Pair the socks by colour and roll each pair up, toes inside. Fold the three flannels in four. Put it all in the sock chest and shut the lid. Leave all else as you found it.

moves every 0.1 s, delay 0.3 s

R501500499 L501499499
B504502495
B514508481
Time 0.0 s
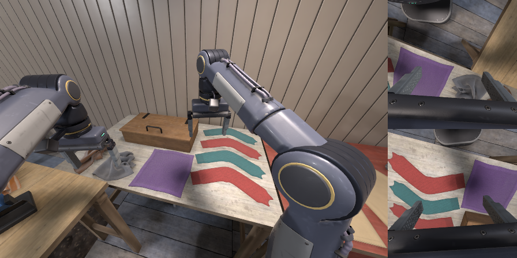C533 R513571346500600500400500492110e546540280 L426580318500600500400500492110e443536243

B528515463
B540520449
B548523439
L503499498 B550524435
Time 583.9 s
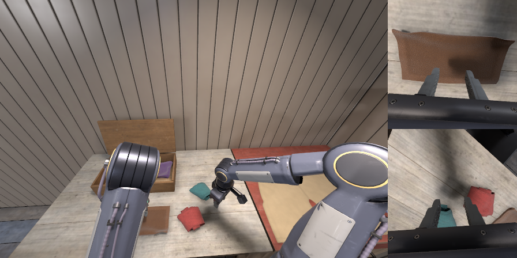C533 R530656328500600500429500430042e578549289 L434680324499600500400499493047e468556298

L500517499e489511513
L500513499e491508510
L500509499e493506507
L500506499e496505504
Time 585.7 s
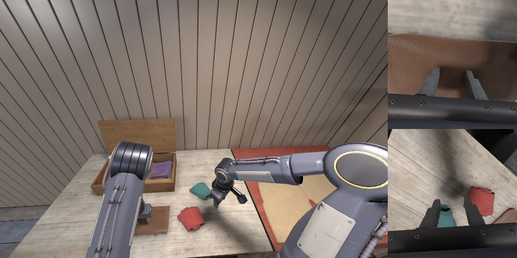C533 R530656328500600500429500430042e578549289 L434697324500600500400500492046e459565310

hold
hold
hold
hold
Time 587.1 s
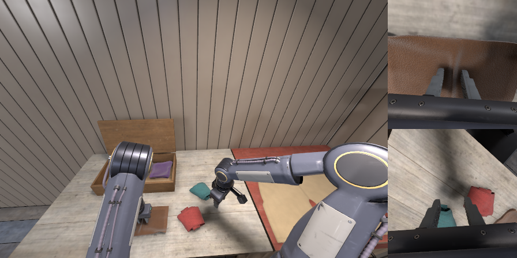C533 R530656328500600500429500430042e578549289 L434697324500600500400500492031e459565310

hold
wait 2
L500501499500500500492
hold
hold
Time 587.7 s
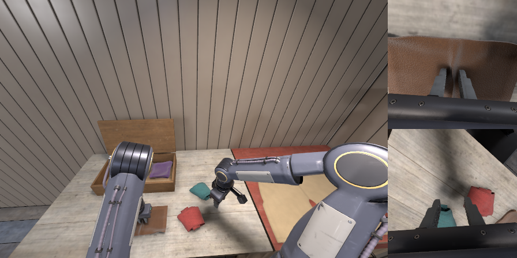C533 R530656328500600500429500430042e578549289 L434697324500600500400500492022e460565310

hold
L500501499500500500492
L500501499500500500492
L500501498500501500494
L500501498500501499494
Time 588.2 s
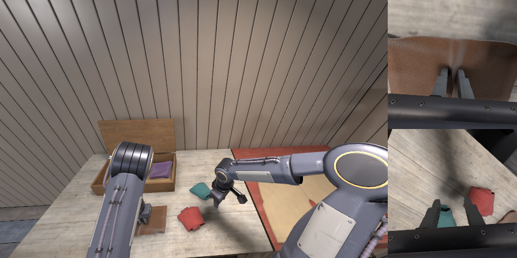C533 R530656328500600500429500430042e578549289 L434697324500600500400500492017e460565310

L500501498500500499494
hold
L501501499500500500495
L501501499500500500495
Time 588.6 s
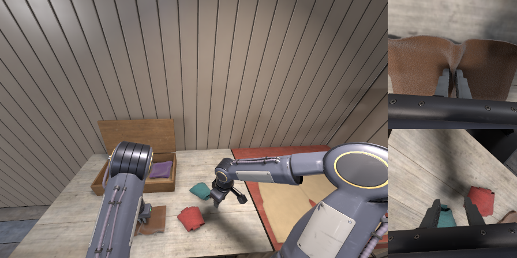C533 R530656328500600500429500430042e578549289 L434696324500600500400500493011e459565310

hold
L500501498
hold
hold
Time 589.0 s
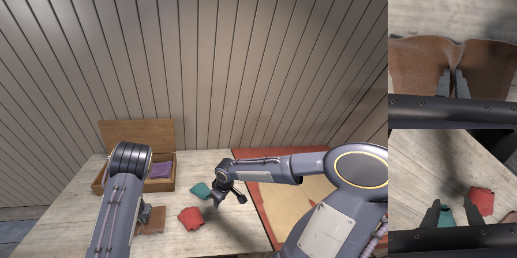C533 R530656328500600500429500430042e578549289 L434696324500600500400500492009e459565310

L500499498
L500495498
L500489498
L501484498
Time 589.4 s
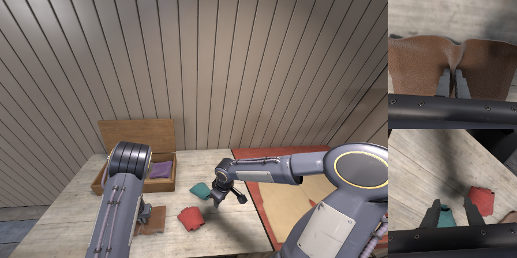C533 R530656328500600500429500430042e578549289 L434696324500600500400500492009e459565310

L500481499
L500479499
L500478500
L499476500
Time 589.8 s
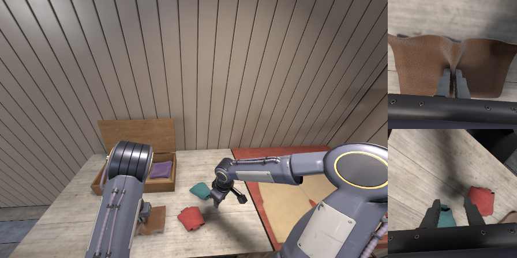C533 R530656328500600500429500430042e578549289 L434691323500600500400500492008e461562307

L498473500e516489482
L498471501e516489481
L499470501e513489480
L498469502e510488479
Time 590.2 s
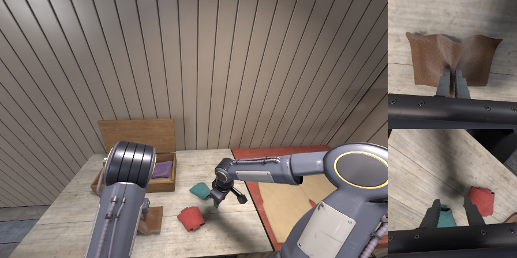C533 R530656328500600500429500430042e578549289 L434682324500600500400500492008e465557300

L497470502e508490481
L498474501e506492484
L498479501e504494488
L498485501500500501500e503496491
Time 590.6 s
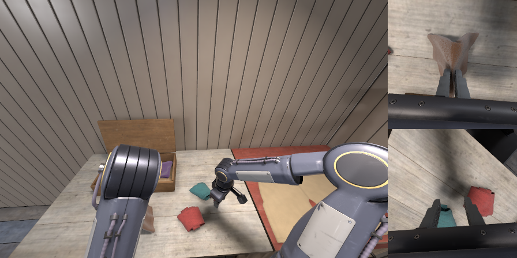C533 R530656328500600500429500430042e578549289 L433669325500600500400500492008e471552291

L499492500
hold
R500499499
hold
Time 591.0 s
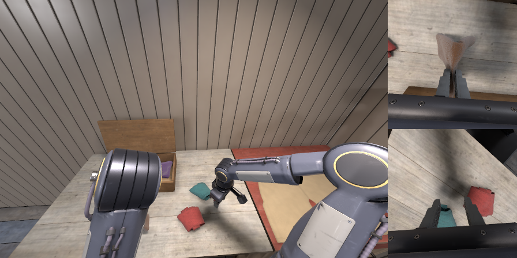C533 R530656328500600500429500430042e578549289 L432661326500600500400500492008e473549285

hold
hold
hold
hold
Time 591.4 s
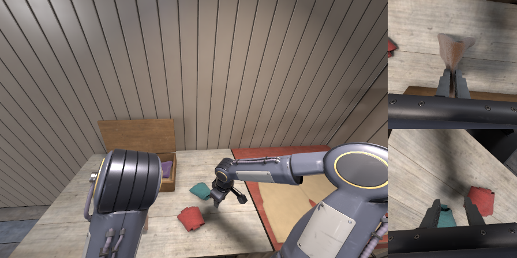C533 R530656328500600500429500430042e578549289 L432661325500600500400500492008e473549285

hold
hold
hold
hold
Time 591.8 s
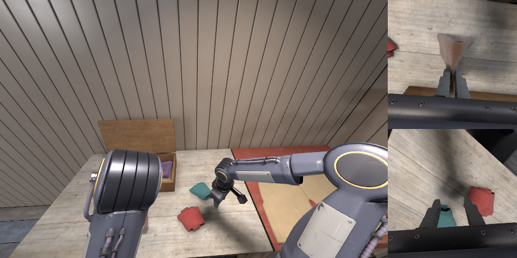C533 R530656328500600500429500430042e578549289 L432661325500600500400500492008e473549285

hold
hold
hold
hold
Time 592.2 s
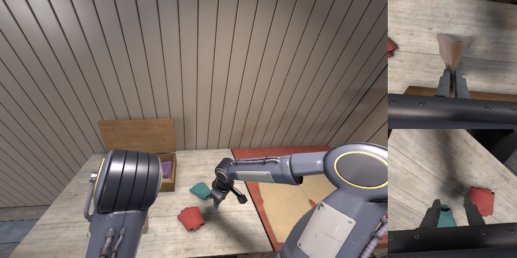C533 R530656328500600500429500430042e578549289 L432661325500600500400500492008e473549285

hold
hold
hold
hold
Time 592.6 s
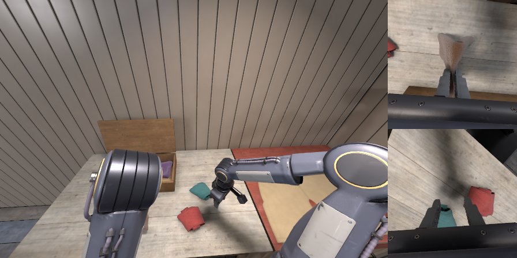C533 R530656328500600500429500430042e578549289 L432661325500600500400500492008e473549285

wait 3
L497491501500503500500
L493481503500507500500
L488469506501511500500
L484461508501515500500e487489483
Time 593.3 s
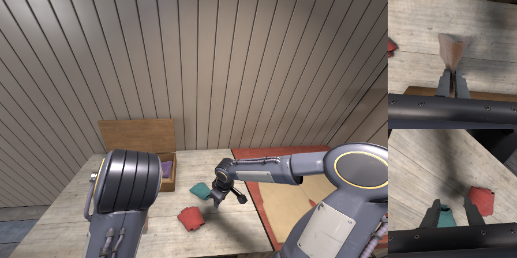C533 R530656328500600500429500430042e578549289 L432661325500600500400500493008e473549285

L482460510501517500500e485490486
L481464512501517500500e484492490
L480470513501516500500
L480476513501516501500
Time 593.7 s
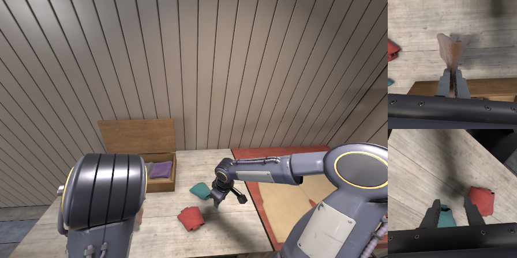C533 R530656328500600500429500430042e578549289 L427647329500600501401500510008e469544279

L479483514502517501500
L478488516503517501500
L477492518503517502500
L476492519503517502500
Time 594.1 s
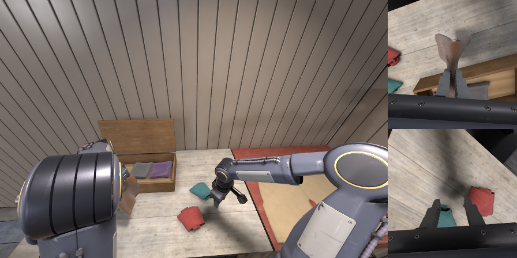C533 R530656328500600500429500430042e578549289 L419635335500600503406499534008e461542276

L475493520503517502500
L474493521503517502500e483507516
L474494523503518502500e484508519
L474495524503518502500e482510519
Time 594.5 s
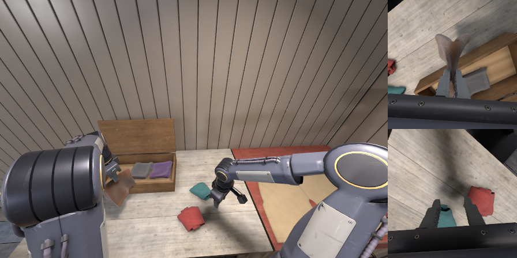C533 R530656328500600500429500430042e578549289 L409632343499600507417496556008e452542279

L474496525503517502500e481511519
L474496525504517502500e481513519
L476497525504518502500
L478498525503517502500
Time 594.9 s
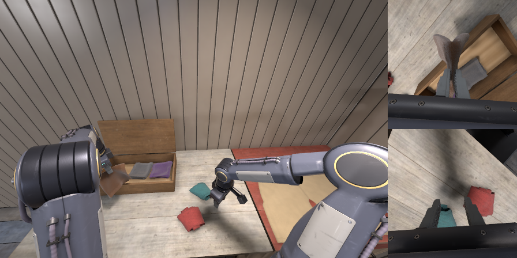C533 R530656328500600500429500430042e578548289 L397630353499599510434491575008e445546287

L478500526504515503500
L478503527506513504500
L477507528507512504500
L476510530507512504500
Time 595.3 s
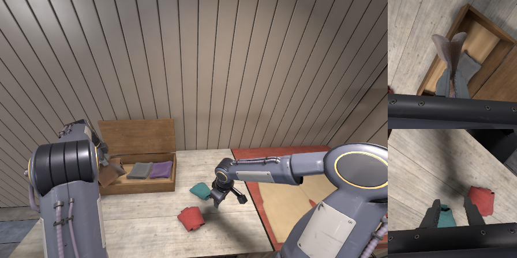C533 R530656328500600500429500430042e578549289 L387629364499599515455486588008e437552295

L477513530506512503500
L480514530506512503500
L484515528507512504500
L488515527507512504500e488524515
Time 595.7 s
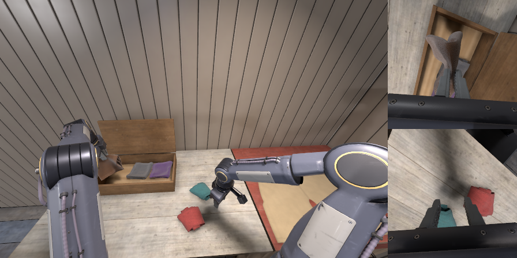C533 R530656328500600500429500430042e578549289 L377633377498597524473477593008e429560302

L493515525506509503500
L497515522505505502500
L499516520505502501500
L499517518504501501500
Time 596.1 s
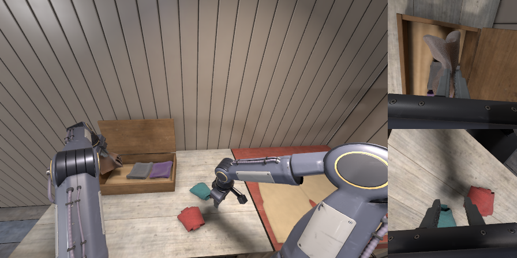C533 R530656328500600500429500430042e578548289 L371639389498595532490468594008e421570309

L499517516504500501500
L500518516504500501500
L500516514504500500500
L500515512504500500500
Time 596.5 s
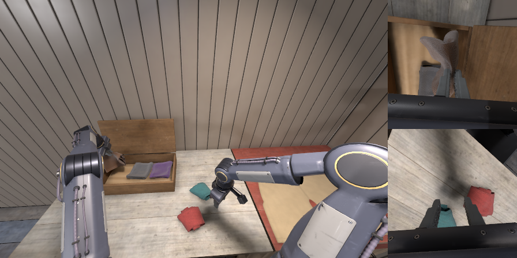C533 R530656328500600500429500430042e578548289 L370647398498593537493463592008e418578313

L499513511
L500513509502500501500
L500511507503500501500
L501508506
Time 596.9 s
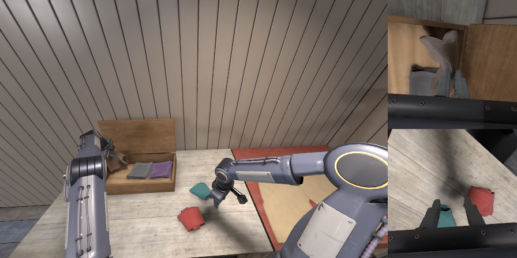C533 R530656328500600500429500430042e578548288 L370654404497591542493458590008e417585316

L500505503502500500500
L500503502
L500501500
hold
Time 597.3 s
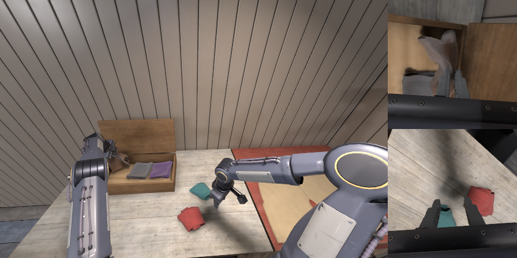C533 R530656328500600500429500430042e578548288 L369659407497590544493456589008e416590318

hold
hold
hold
hold
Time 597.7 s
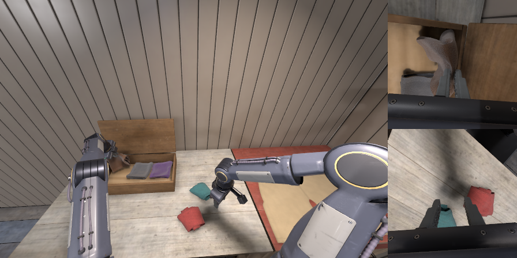C533 R530656328500600500429500430042e578548288 L369660408497589545493455589008e415591318

L501498499
hold
hold
L501499499
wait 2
L501501499
L500503500
L499507501501501500500
L498509501
L499510499
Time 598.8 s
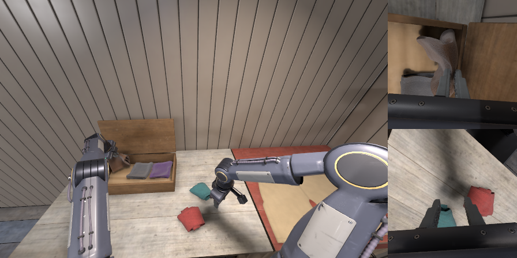C533 R530656328500600500429500430042e578548288 L369660408497589545493455589008e415591318

L501508495500500501500
L502507488498500501500
L502506482497500500500
L502505479497500500500
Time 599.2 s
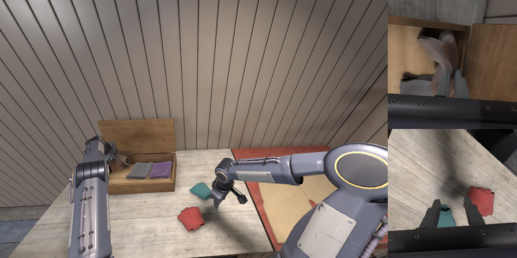C533 R530656328500600500429500430042e578548288 L369665408497589545494455589008e414594319

L502505478496500500500
L502505478496500500500e506490498
L502505477495500499500
L502504478495500500500
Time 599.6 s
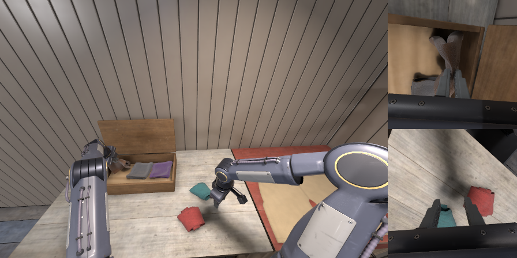C533 R530656328500600500429500430042e578548288 L369668401497591541494458591008e415589317

L502505478495500500500
L502507480495500500500
L502509482495500500500
L502512483494500499500
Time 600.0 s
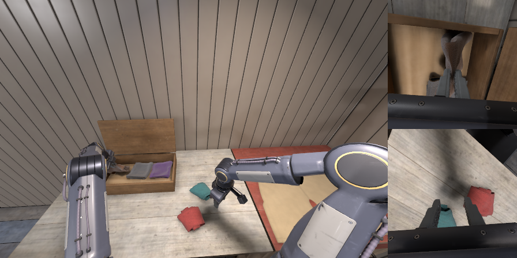C533 R530656328500600500429500430042e578548288 L370670392497594535493465593008e417584316

L501514483494500499500
L501516484494500500500
L502515485495500500500
L502515485495500500500
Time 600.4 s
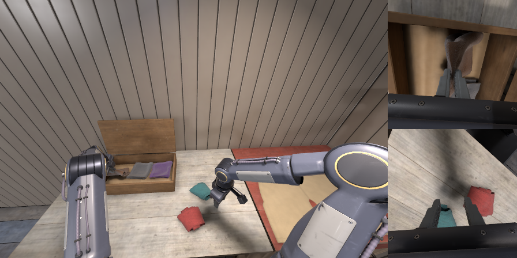C533 R530656328500600500429500430042e578548288 L370675385498596528493472596008e418582315

L501514485495500499500
L501514486495500499500
L501513487495500500500
L502512487495500500500e504507505
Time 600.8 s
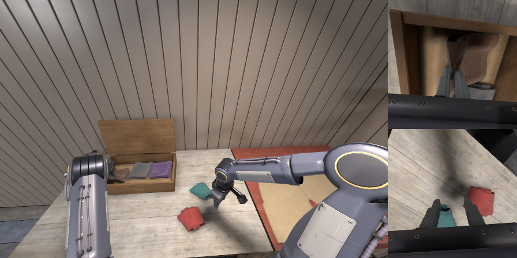C533 R530656328500600500429500430042e578548288 L371682379498598521493479597008e418584316

L502510487495500500500e504507505
L501509488495500500500e502507504
L501507490495500500500e501507503
L501505491496500500500e501505503
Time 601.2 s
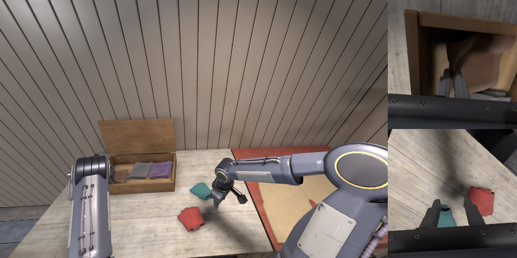C533 R530656328500600500429500430042e578549288 L371688373499599514493486599008e418587317

L501503493497500500500e501504502
Le501503502
hold
hold
